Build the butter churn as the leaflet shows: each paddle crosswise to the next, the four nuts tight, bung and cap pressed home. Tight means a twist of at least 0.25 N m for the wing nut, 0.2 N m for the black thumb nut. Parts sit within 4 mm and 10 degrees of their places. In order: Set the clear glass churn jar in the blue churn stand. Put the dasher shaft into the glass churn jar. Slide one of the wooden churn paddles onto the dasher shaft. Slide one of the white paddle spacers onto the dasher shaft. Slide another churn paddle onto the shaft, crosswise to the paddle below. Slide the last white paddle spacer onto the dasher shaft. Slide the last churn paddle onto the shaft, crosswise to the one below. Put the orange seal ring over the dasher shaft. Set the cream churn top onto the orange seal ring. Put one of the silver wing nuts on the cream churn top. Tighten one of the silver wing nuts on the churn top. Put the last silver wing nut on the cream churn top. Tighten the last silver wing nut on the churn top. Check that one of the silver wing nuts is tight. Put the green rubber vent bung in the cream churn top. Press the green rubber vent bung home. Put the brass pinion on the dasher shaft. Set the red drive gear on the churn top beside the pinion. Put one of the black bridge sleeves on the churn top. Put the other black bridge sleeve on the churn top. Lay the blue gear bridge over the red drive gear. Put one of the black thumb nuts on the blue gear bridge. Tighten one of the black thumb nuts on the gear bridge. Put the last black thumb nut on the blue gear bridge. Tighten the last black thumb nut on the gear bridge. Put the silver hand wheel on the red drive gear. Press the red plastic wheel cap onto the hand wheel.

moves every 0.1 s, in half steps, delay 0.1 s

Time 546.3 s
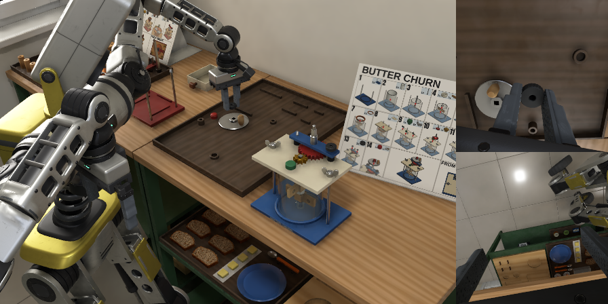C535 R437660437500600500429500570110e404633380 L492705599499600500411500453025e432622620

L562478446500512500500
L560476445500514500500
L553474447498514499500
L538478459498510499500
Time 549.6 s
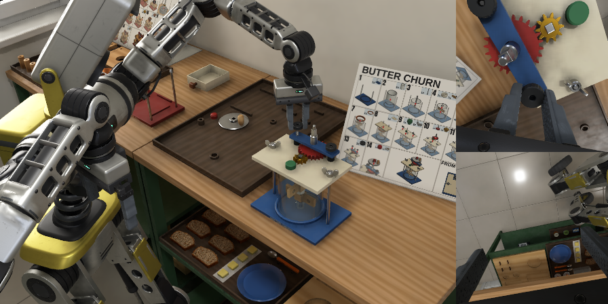C535 R437660437500600500429500570110e404633380 L531686538500600500400500494025e480615586

L498506499
L498506499
L501504498
L501504498
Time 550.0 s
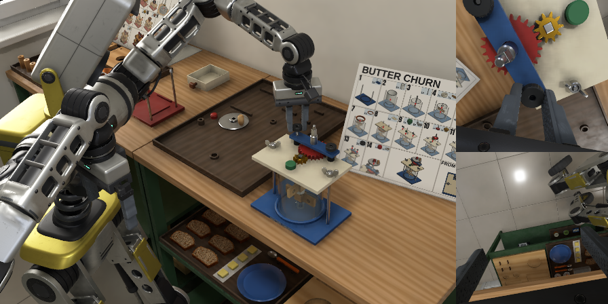C535 R437660437500600500429500570110e404633380 L531687538500600501400500494025e480615586

L500504500
L499506502
hold
L500500500
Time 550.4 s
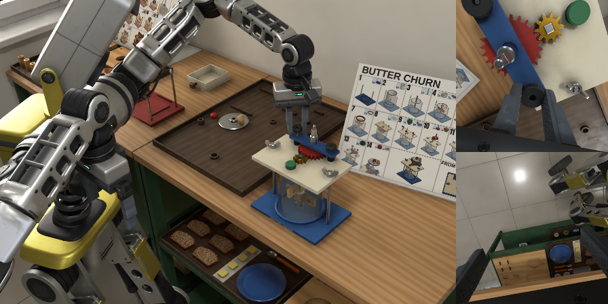C535 R437660437500600500429500570110e404633380 L531688538500600500400500494025e480615586

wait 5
L499500502
L499502502
hold
L502504501
hold
hold
L501504503
hold
